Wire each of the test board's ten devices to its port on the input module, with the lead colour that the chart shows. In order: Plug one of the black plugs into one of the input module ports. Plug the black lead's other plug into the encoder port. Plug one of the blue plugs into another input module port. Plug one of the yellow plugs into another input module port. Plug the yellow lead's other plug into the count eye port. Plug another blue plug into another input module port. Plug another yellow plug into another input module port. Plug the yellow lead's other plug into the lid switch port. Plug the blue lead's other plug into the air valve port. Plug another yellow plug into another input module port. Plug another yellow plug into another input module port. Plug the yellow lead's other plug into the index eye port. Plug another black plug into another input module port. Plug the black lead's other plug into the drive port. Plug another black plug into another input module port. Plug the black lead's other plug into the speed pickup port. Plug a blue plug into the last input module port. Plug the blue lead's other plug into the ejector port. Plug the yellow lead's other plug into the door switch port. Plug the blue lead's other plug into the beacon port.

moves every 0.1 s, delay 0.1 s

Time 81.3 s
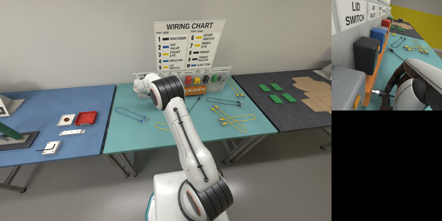C549 R499679434501592538600500496000t525551654i526579657m510564589r485561579l469559572e506568328 E492549

hold
hold
hold
hold
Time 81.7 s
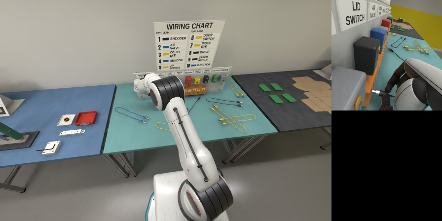C549 R499679435501592538600500496000t524551654i526579657m510564589r485561579l469559572e506568328 E492549

R501499500
hold
hold
hold
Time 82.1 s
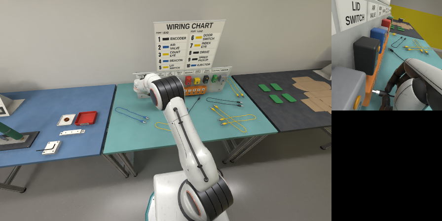C549 R499679435501592538600500496000t524551654i526579657m510564589r485561579l469559572e506568328 E492549

hold
hold
hold
R501498499
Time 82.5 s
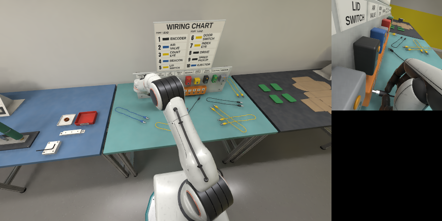C549 R499679435501592538600500496000t524551654i526579657m510564589r485561579l469559572e506568328 E492549

hold
R501499500
R501500499
R501499498
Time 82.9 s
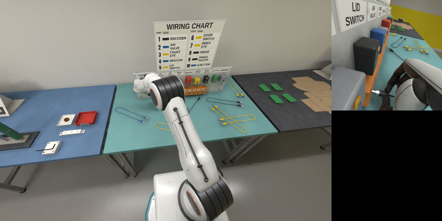C549 R499679434501592538600500496000t525551655i526579657m510564589r485561579l469559572e506568328 E492549

hold
R502499498
R503499497
R502499498
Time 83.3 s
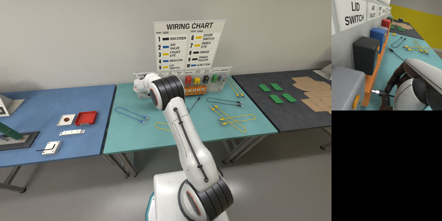C549 R499679434501592538600500496000t525551655i526578657m510564589r485561579l469559572e506568327 E492549

R501499500
R501499501
hold
hold
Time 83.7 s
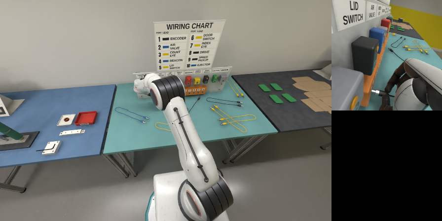C549 R500679434501592538600500496000t525551655i526579657m510564589r485561579l469559572e506568327 E492549

R501499500
hold
hold
R501498500
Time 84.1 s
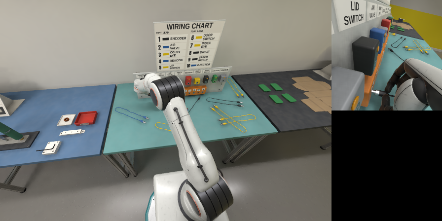C549 R500679434501592538600500496000t525551655i526578656m510564589r485561579l469559572e506568327 E492549

R501499499
R501501498
hold
R500500497t501508496i501493497
